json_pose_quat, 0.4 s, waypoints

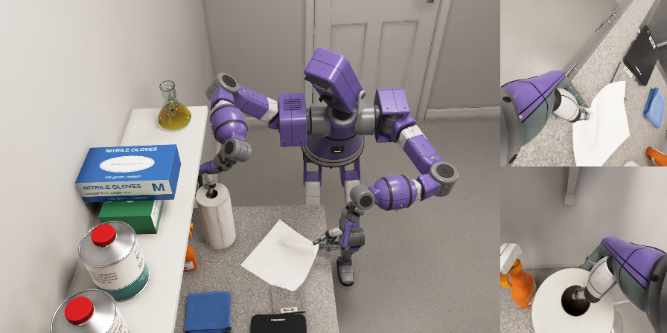R 422 -514 211, 30 -23 -93, -47 -88 7, 28, tips 14 11 124, 22 53 127, 5 54 129, -13 48 122. L 537 -119 56, 10 -93 -34, -58 -33 74, 0, tips 11 -38 125, 17 -49 125, 6 -45 63, -10 -43 56. Camera 1507 -228 1342, -73 -7 -68, -3 100 -7
{"right": {"position": [0.422, -0.514, 0.211], "rotation": [0.078, 0.954, -0.230, 0.177], "gripper": 0.028, "thumb": [0.014, 0.011, 0.124], "index": [0.022, 0.053, 0.127], "middle": [0.005, 0.054, 0.129], "ring": [-0.013, 0.048, 0.122]}, "left": {"position": [0.537, -0.119, 0.056], "rotation": [0.532, 0.788, -0.224, 0.212], "gripper": 0.000, "thumb": [0.011, -0.038, 0.125], "index": [0.017, -0.049, 0.125], "middle": [0.006, -0.045, 0.063], "ring": [-0.010, -0.043, 0.056]}}

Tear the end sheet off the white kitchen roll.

{"right": {"position": [0.418, -0.512, 0.211], "rotation": [0.085, 0.944, -0.267, 0.174], "gripper": 0.012, "thumb": [0.018, 0.055, 0.113], "index": [0.018, 0.029, 0.116], "middle": [0.006, 0.037, 0.120], "ring": [-0.012, 0.043, 0.120]}, "left": {"position": [0.537, -0.119, 0.057], "thumb": [0.016, -0.055, 0.120], "index": [0.019, -0.037, 0.120], "ring": [-0.010, -0.042, 0.056]}}
